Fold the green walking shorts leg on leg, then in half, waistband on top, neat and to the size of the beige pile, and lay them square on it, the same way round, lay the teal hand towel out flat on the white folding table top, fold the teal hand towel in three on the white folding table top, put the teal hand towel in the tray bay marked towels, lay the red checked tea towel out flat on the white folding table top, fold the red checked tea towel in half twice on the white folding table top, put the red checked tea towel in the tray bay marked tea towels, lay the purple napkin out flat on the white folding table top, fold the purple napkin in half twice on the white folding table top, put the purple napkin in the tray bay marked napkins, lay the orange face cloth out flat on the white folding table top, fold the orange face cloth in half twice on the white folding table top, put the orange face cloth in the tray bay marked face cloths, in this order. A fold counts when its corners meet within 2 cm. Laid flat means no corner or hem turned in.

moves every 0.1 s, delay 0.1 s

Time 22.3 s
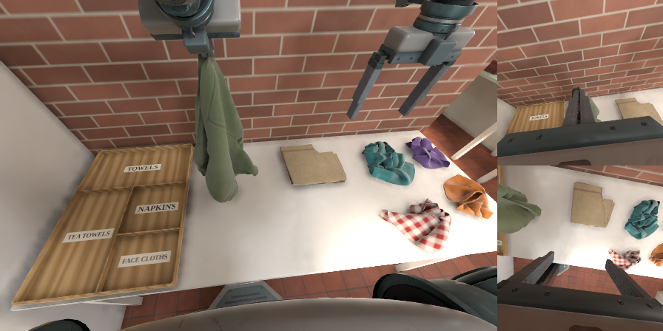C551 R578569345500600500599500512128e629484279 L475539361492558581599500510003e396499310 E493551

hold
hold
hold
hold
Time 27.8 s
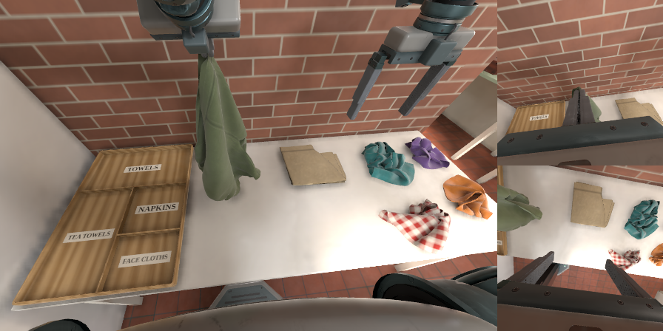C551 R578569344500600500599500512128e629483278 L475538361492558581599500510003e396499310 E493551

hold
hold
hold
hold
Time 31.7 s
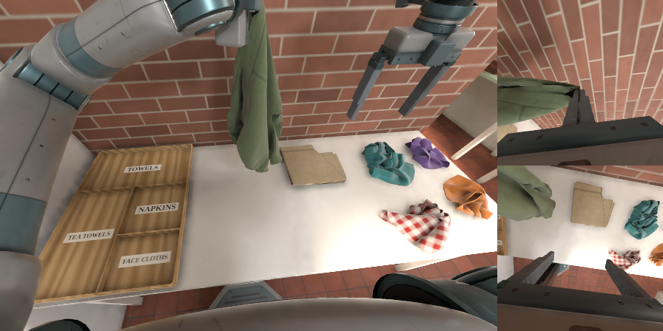C551 R578569344500600500599500512128e629483278 L501521381527518595505402517003e406541329 E493551

hold
R499499499
hold
hold
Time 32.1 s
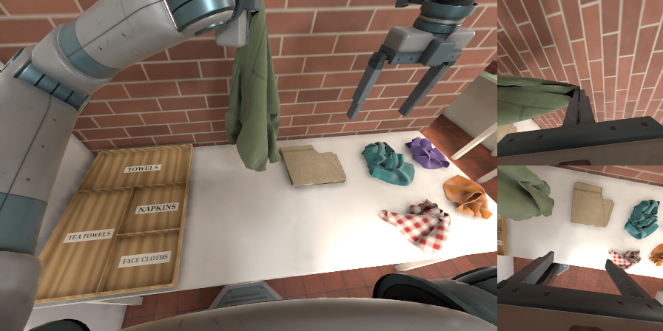C551 R578569344500600500599500512128e629483278 L501521381527518595505402517003e406541329 E493551

hold
hold
hold
hold
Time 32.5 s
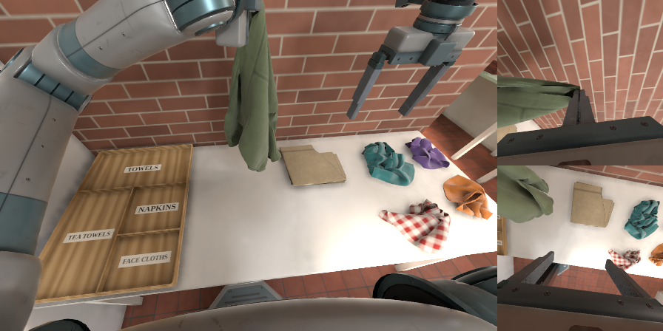C551 R578569344500600500599500512128e629483278 L501521381527518595505402517003e406541329 E493551

hold
hold
hold
hold
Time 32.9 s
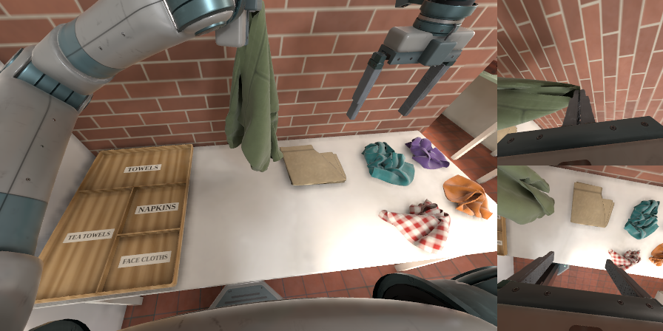C551 R578569344500600500599500512128e629483278 L501521381527518595505402517003e406541329 E493551

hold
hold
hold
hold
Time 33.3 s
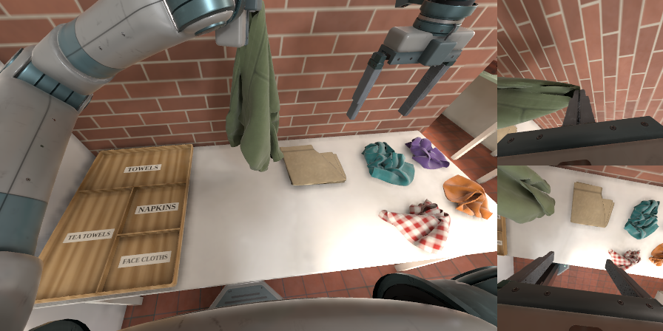C551 R578569344500600500599500512128e629483278 L501521381527518595505402517003e406541329 E493551

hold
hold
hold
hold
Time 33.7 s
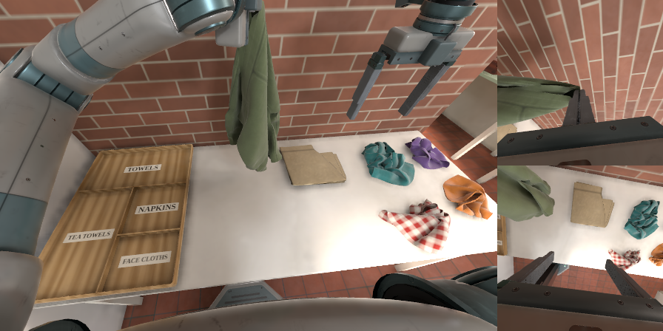C551 R578569344500600500599500512128e629483278 L501521381527518595505402517003e406541329 E493551

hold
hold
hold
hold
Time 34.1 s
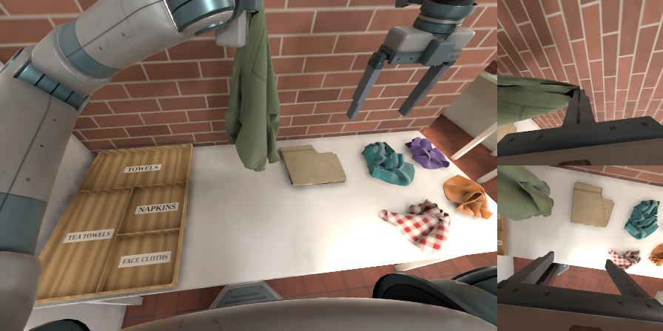C551 R578569344500600500599500512128e629483278 L501521381527518595505402517003e406541329 E493551

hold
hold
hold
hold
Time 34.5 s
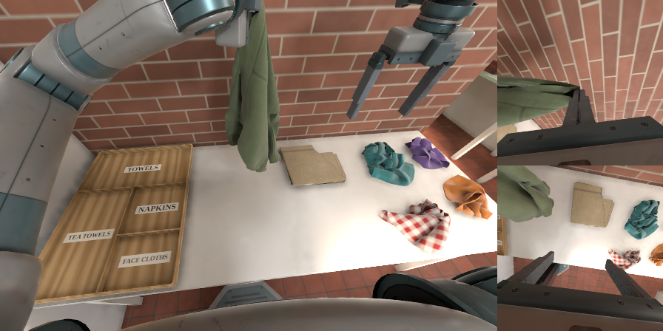C551 R578569344500600500599500512128e629483278 L501521381527518595505402517003e406541329 E493551

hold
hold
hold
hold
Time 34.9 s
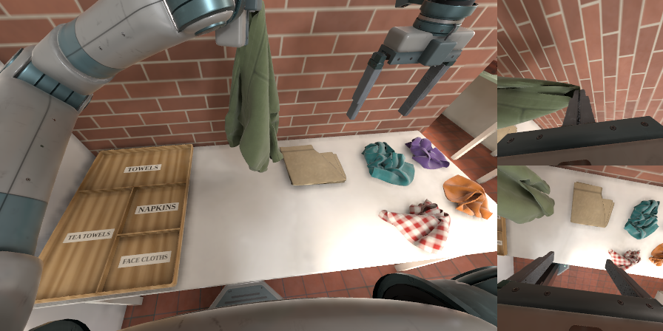C551 R578569344500600500599500512128e629483278 L501521381527518595505402517003e406541329 E493551

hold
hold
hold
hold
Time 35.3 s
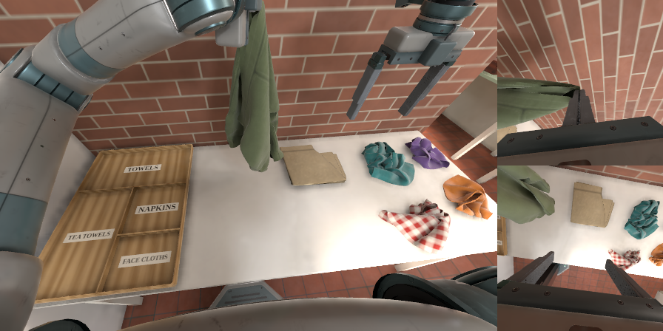C551 R578569344500600500599500512128e629483278 L501521381527518595505402517003e406541329 E493551

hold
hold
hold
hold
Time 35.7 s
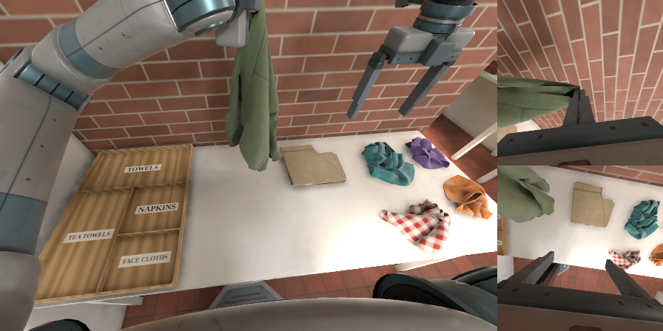C551 R578569344500600500599500512128e629483278 L501521381527518595505402517003e406541329 E493551

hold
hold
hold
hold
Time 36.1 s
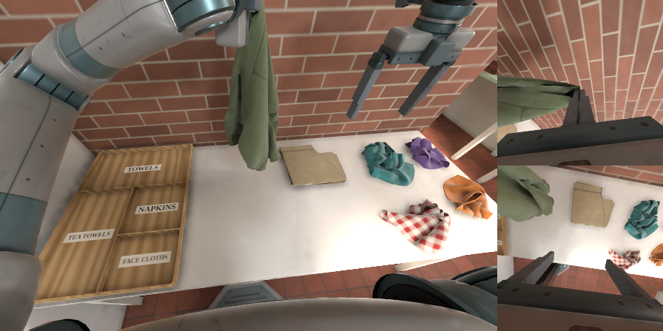C551 R578569344500600500599500512128e629483278 L501521381527518595505402517003e406541329 E493551

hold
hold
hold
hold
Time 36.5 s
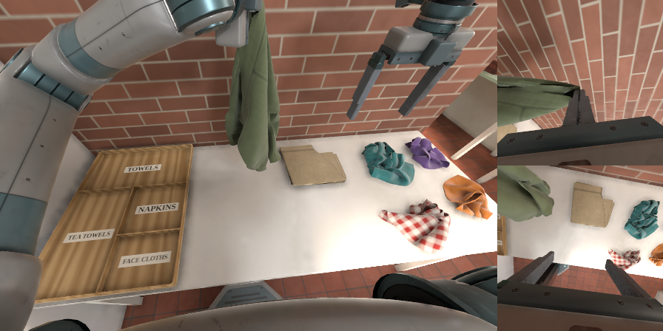C551 R578569344500600500599500512128e629483278 L501521381527518595505402517003e406541329 E493551

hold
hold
L497498502501497499500e505506502
L495498506502494498500e511511504
